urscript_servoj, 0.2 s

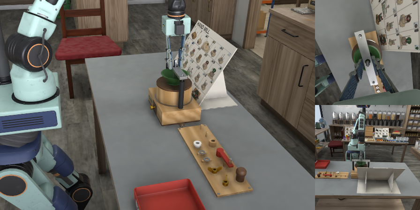R joints -34 32 -29 92 17 59 90, 546 122 1015, 3 0 -100, 100 0 3, 30. Torso joints 372. Base. Camera 141 -1052 1521, 24 84 -49, 96 -26 2
servoj([-0.5989, 0.5558, -0.5071, 1.6034, 0.3027, 1.0325, 1.5768])
rq_move(200)
set_torso([0.372])
set_base([0.000, 0.000, 0.0000])

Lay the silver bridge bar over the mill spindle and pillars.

servoj([-0.5942, 0.5603, -0.5030, 1.6032, 0.3092, 1.0294, 1.5725])
rq_move(255)
set_base([0.000, 0.000, 0.0001])
